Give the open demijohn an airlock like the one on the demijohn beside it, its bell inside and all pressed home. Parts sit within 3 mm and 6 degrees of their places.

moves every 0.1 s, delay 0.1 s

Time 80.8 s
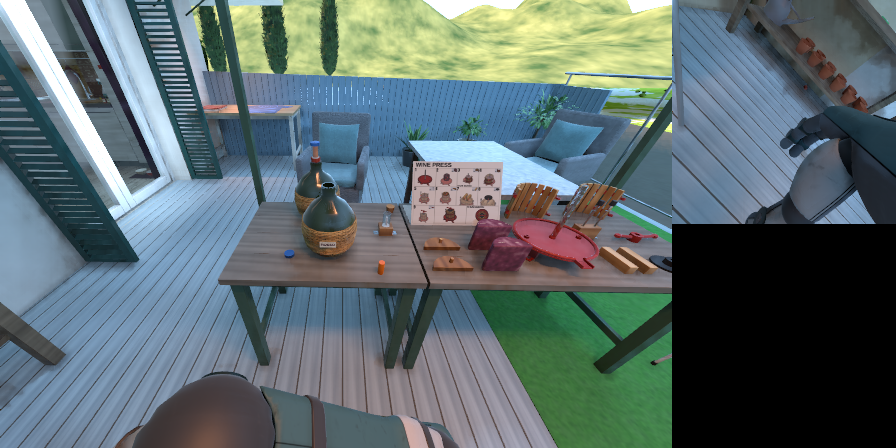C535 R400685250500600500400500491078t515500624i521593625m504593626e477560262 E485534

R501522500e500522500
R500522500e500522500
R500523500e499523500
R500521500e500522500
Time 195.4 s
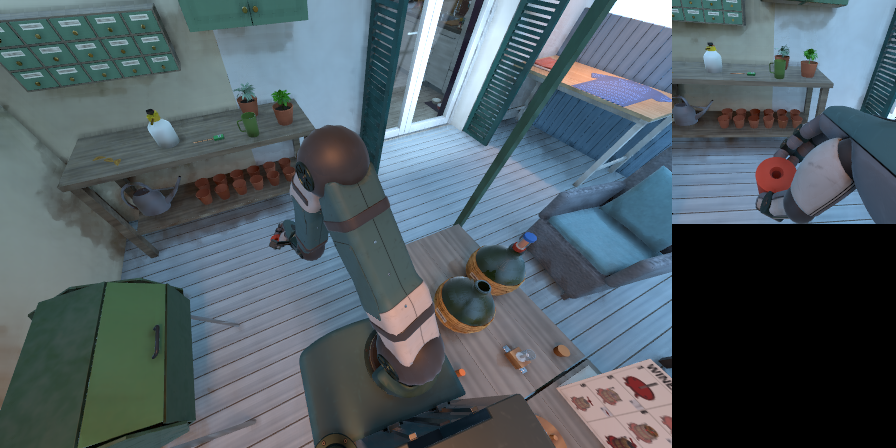C552 R450672369438578506501493600036t515519624i521570625m505569625e500550316 E483552

B500500419
R501499500500500501500 B500500416
B500500414
R501500500500500500500 B500500413
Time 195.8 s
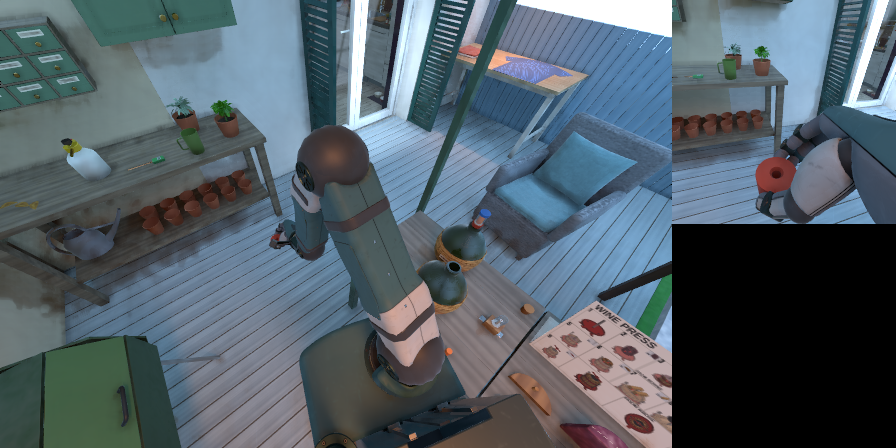C552 R450672369438578506502493600036t515519624i521570625m505569625e501550317 E483552

B500500412
B500500412
B500500413
B500500414
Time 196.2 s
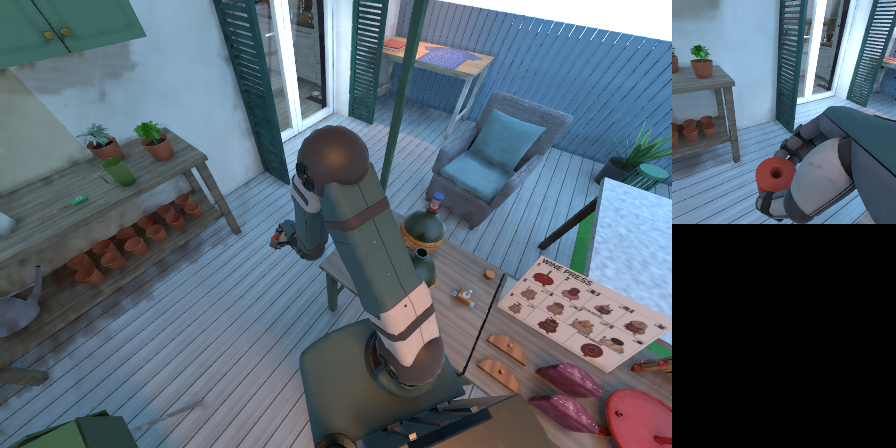C552 R450672369438578506502493600036t515519624i521570625m505569625e500550317 E483552

B500500416
B500500419
B500500423
R500499500 B500500428
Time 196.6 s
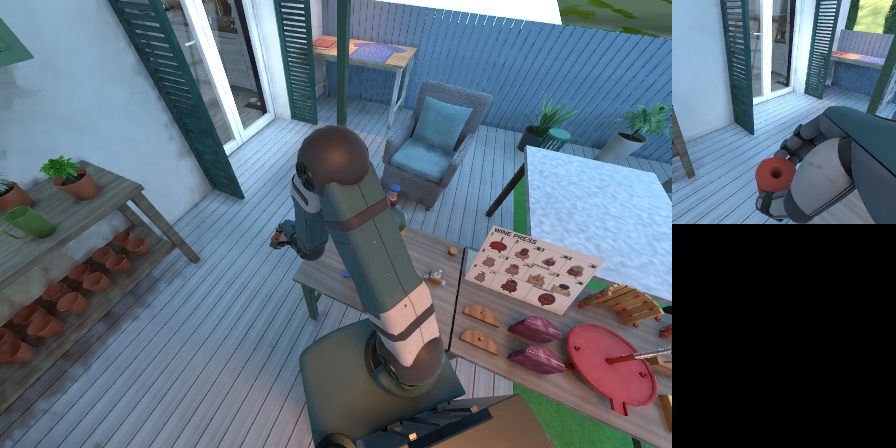C552 R450672369438578506502493600036t515519624i521570625m505569625e500550316 E483552

B500500433
B500500439
R500500500 B500500445
B500500451
